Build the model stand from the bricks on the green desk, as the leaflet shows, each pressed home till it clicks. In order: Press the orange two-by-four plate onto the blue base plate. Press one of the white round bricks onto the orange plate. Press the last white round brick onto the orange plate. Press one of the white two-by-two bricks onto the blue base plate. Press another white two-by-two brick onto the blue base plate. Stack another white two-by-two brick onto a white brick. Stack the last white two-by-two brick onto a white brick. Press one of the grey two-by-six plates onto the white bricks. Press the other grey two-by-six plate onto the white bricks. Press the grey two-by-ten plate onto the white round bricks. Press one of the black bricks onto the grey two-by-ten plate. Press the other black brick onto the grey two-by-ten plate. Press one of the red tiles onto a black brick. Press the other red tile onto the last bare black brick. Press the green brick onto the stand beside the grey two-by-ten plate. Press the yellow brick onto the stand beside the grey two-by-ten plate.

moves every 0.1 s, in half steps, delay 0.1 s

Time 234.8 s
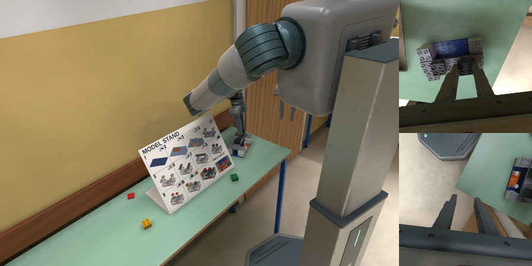C531 R594666538500600500410500545039e673599566 L541694560513599494544500590030e488612493

hold
hold
hold
L502502496
L503508497
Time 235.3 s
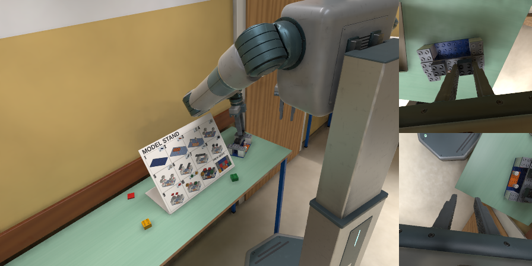C531 R594666538500600500410500545039e673599566 L541694560513599494544500590030e488612493

L502510496
L502508496
hold
hold
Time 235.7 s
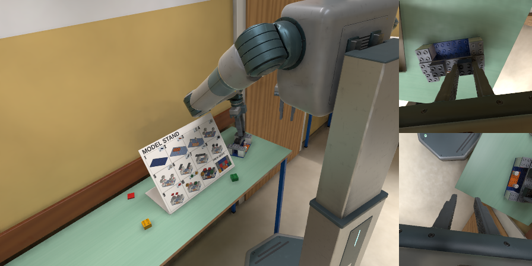C531 R594666538500600500410500545039e673599566 L541696560513599494544500590030e489613492

hold
L499500497
L499504497
L499506497
L501506498
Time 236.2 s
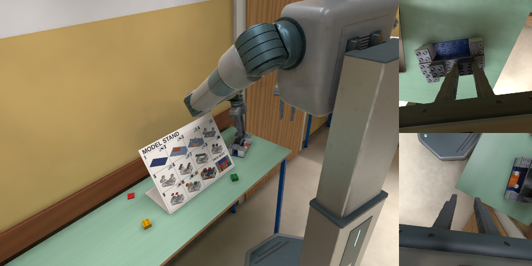C531 R594666538500600500410500545039e673599566 L541697560513599494544500590030e489613492

L501506498
L501508498
L499512497
L499516497
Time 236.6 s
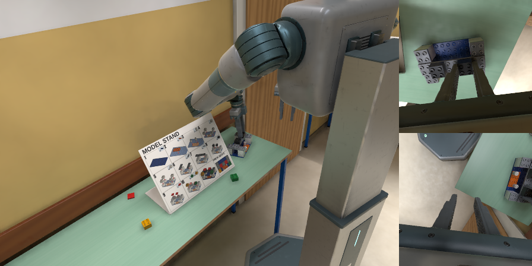C531 R594666538500600500410500544039e673599566 L541698560512599494544500590030e489613492

L499516497
L499510497
L499504497
L499496497
hold
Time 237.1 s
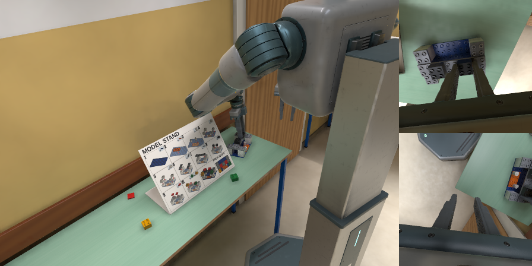C531 R594666538500600500410500544039e673599566 L541698560513599494544500590030e490613493

hold
hold
hold
L501496498
